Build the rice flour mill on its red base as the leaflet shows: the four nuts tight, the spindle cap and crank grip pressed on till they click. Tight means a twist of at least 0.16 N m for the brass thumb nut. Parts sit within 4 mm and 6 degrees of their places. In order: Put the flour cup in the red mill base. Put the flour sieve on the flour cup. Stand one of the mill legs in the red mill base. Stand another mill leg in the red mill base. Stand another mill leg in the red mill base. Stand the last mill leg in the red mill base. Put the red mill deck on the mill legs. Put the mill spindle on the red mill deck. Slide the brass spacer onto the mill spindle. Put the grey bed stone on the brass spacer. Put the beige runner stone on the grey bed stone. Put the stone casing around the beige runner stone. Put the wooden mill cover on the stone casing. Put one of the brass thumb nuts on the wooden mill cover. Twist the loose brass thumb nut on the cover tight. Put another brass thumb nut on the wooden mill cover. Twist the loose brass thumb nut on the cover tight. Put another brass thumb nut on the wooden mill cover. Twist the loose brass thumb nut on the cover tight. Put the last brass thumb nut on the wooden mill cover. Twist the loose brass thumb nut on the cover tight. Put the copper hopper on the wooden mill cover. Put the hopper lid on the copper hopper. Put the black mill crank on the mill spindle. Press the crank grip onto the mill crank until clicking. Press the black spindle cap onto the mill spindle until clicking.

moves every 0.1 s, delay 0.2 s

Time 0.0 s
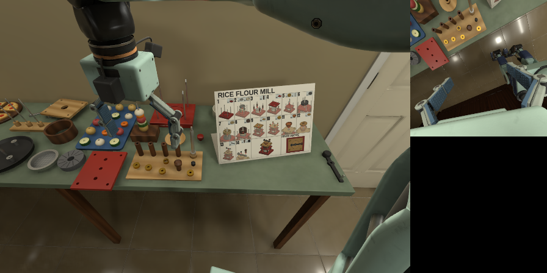C544 R468573322500600500597500477138e532503263 E514544

hold
E510498
E534493
E567486
E599479
E621474
E626473
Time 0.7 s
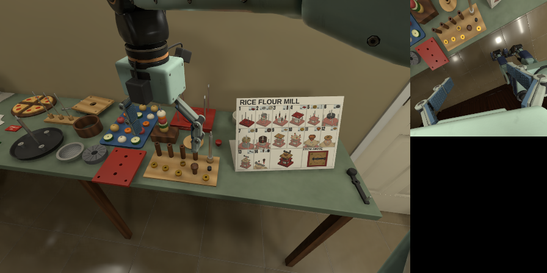C542 R485574326500600500592500460138e538504257 E524542

E616475
E591481
E556488
hold
hold
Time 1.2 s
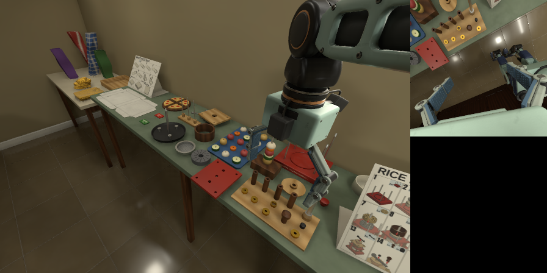C535 R544576317500600500553500415138e547507230 E559535

hold
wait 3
E498501
E483504
E456509
E421516
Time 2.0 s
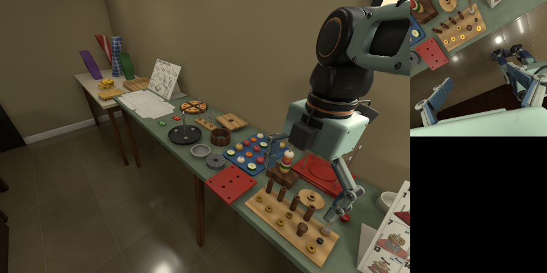C534 R549577314500600500548500412138e547507227 E562534

E391522
E369527
E362529
E369527
E388523
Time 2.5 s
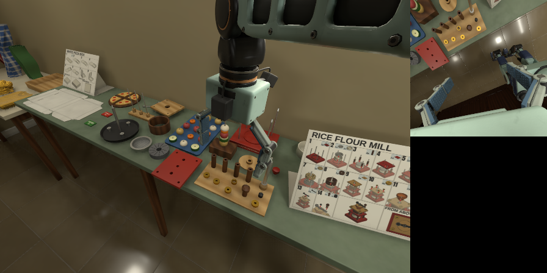C539 R508575327500600500580500440138e543505247 E537539

E419517
hold
hold
hold
hold
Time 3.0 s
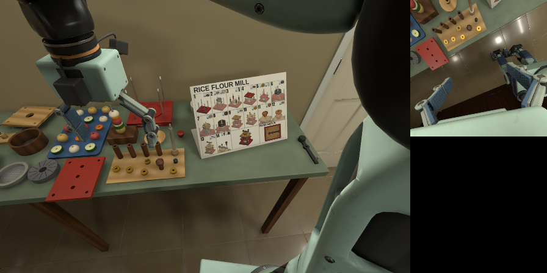C546 R455572316500600500600500491138e527503267 E505546

hold
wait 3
B503504502
B507509505
B510514508
B514519511
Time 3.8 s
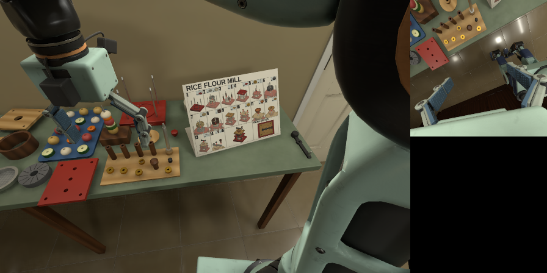C546 R453572315500600500600500494138e526503268 E504546

B517524513
B520528516
B521530517
B523533519
B525535520
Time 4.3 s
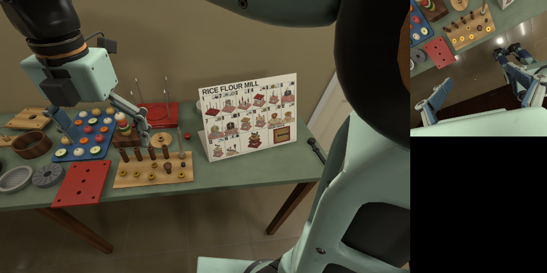C546 R453572315500600500600500494138e526502268 E504546

B526536521
B526537521
B526536520
B525535520
B524533519
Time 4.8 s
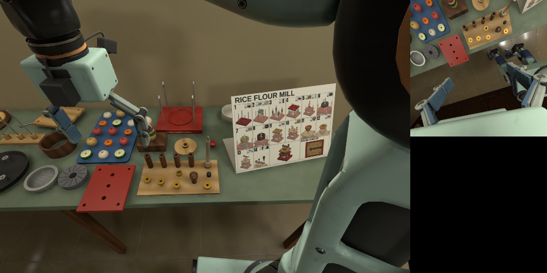C546 R453572315500600500600500494138e526502268 E504546

B522531518
B520528516
B517524513
B514520511
B511515509
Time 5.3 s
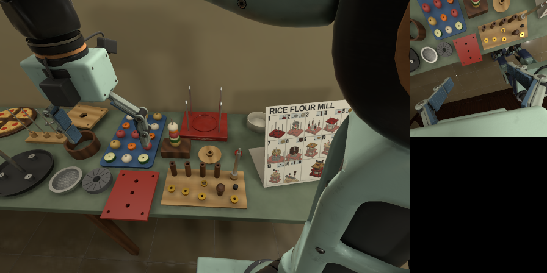C546 R453572315500600500600500494138e526502268 E504546

B507510506
B503504503
hold
hold
hold
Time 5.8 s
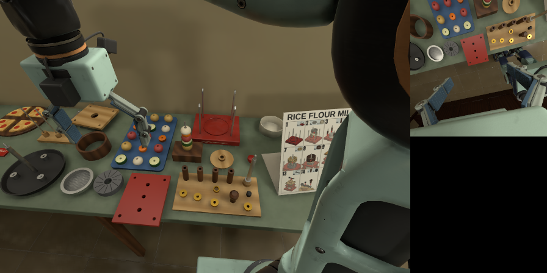C546 R453572315500600500600500494138e526502268 E504546

hold
R505500509500501500500
R512500519501502500500
R521500530501504499500
R529500538502505499500
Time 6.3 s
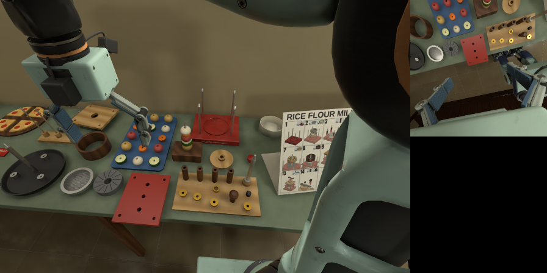C546 R454572317500600500600500493138e526502268 E504546

R536500544502506499500
R542500547502507499500
R545500547503507499500
R547500546503507498500
R547500544503507498500
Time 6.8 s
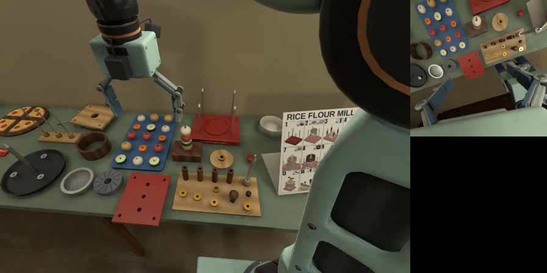C546 R471572338502600503599499483138e528503272 E504546

R548501544503508498500
R551501544503508499500
R550502542503507499500
R551505540503507498500
R550510539503507498500
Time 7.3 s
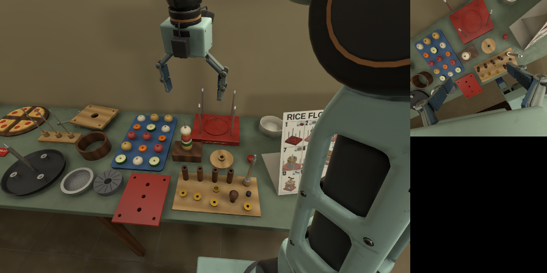C546 R497572363504600507595498469138e531504279 E504546

R550516538504508498500
R551521536504508498500
R549526534503508498500
R547530531503508498500
R546535529504508498500
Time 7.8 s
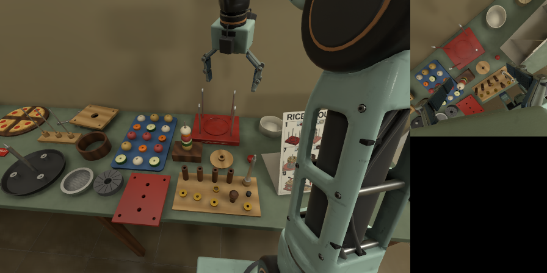C546 R525579384508599511590497456138e536508291 E504546

R544537527504507499500
R544541525504507499500
R542545523503508498500
R540547520503508498500
R538549519504507499500
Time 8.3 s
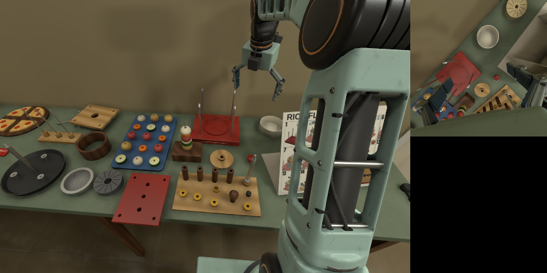C546 R551598400512598514582498443138e542516304 E504546

R536550517504506499500
R535551515503507498500
R530546514503506499500
R526540512503505499500
R520529508502504499500
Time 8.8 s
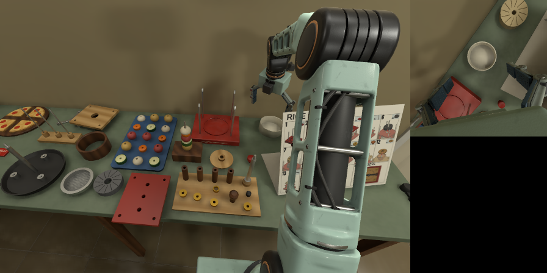C546 R572625410517597516573499432138e548527317 E504546

R511520505502503499500
R504509503
hold
hold
hold
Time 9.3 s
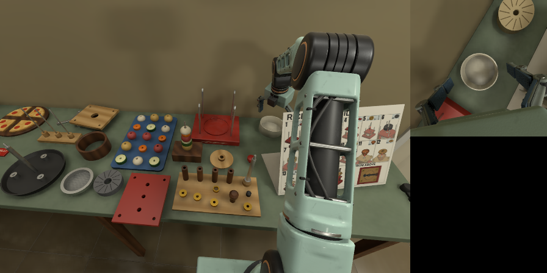C546 R582639414519597518569500427138e552535324 E504546

R499507500499500501500
R498515500
R499520500
R499521499e504508505
R499518500
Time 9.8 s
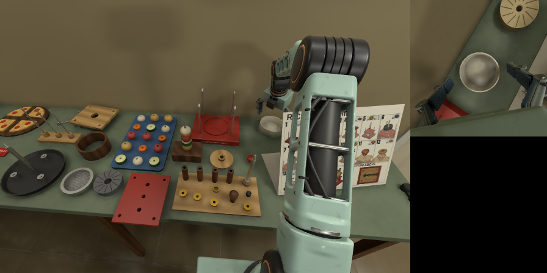C546 R581644414518597517569500427138e552537325 E504546

R500513500
R500507500
hold
hold
R500499500500500500461
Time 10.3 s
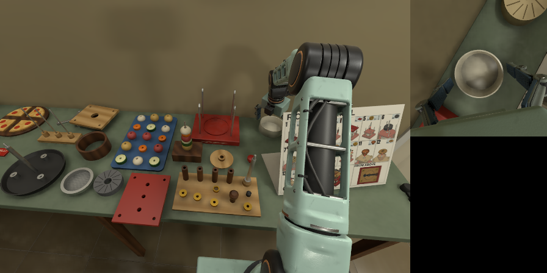C546 R581651414518597517569500427138e553540327 E504546

hold
R500500500
hold
hold
hold
R500499500
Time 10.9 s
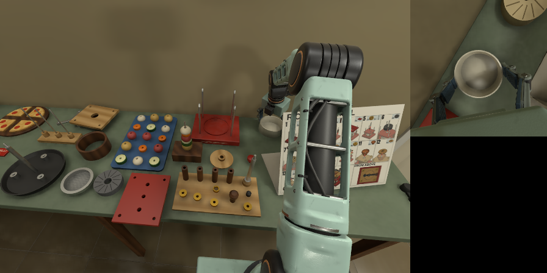C546 R581651414518597517569500427111e553540327 E504546

R500491500
R500482500
R500479500
R500481500
R500489501
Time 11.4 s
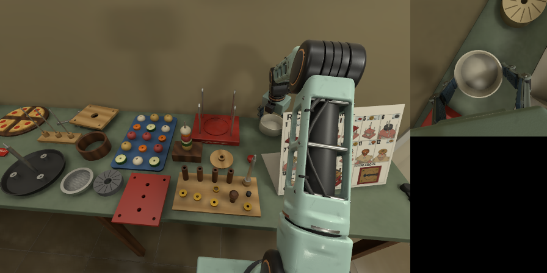C546 R581647414518597517569500427111e553538326 E504546

R500496501
R500500500
hold
hold
hold
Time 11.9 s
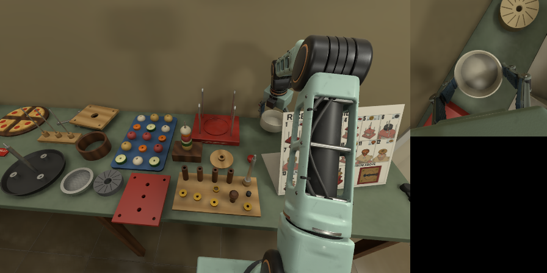C546 R581642414518597517569500427111e553537325 E504546

R496490500500498500500
R492478500500495500500
R486463499500492500500
R481454499500490500500
R475446499500488500500
R472443499500487500500
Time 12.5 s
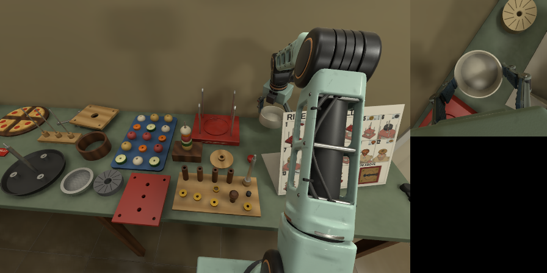C546 R578634414517597519574500432111e552532321 E504546

R469442499500487500500
R466443499499486500500
R462450498499486500500
R459459498500486500500
R457475498500488500500
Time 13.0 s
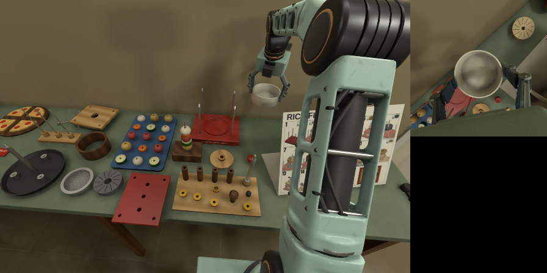C546 R562603413512597522588500453111e547522311 E504546

R455490498500489500500
R448502498500489500500
R441506497500488501500
R443508496500489501500
R452512497500490501500
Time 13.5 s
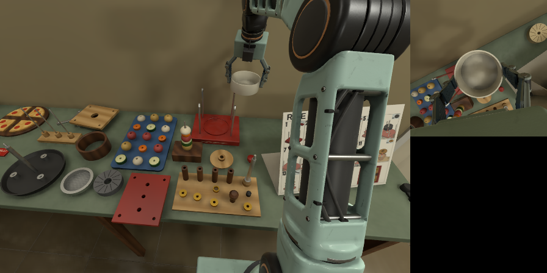C546 R537592412507597525597499474111e540518308 E504546

R467518498500493501500
R482526498500496500500e499503505
R493535499
R498541500
R500543499
